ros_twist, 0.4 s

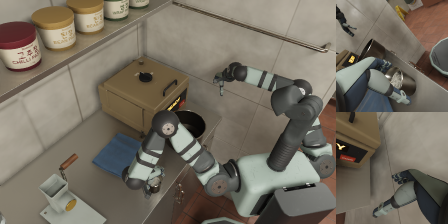R 561 35 250, 0 0 -100, 100 0 0, 81, tips 13 -10 103, 18 89 104, 3 90 105, -11 90 102. L 193 414 70, 5 -8 -100, -58 81 -9, 81, tips 13 10 103, 18 -89 104, 3 -89 105, -11 -90 102. Camera -389 519 1086, 69 -17 -71, -19 -98 5

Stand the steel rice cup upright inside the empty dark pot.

right_twist: {linear: {x: 0.000, y: 0.000, z: 0.000}, angular: {x: 0.00, y: 0.00, z: 0.00}}
right_gripper: {position: 0.081}
right_thumb: {thumb_x: 0.000, thumb_y: 0.000, thumb_z: 0.000}
right_index: {index_x: 0.000, index_y: 0.000, index_z: 0.000}
right_middle: {middle_x: 0.000, middle_y: 0.000, middle_z: 0.000}
right_ring: {ring_x: 0.000, ring_y: 0.000, ring_z: 0.000}
left_twist: {linear: {x: 0.000, y: -0.001, z: -0.016}, angular: {x: 0.00, y: 0.00, z: 0.00}}
left_gripper: {position: 0.081}
left_thumb: {thumb_x: 0.000, thumb_y: -0.004, thumb_z: 0.001}
left_index: {index_x: 0.000, index_y: 0.004, index_z: 0.001}
left_middle: {middle_x: 0.000, middle_y: 0.004, middle_z: 0.000}
left_ring: {ring_x: 0.000, ring_y: 0.005, ring_z: 0.000}
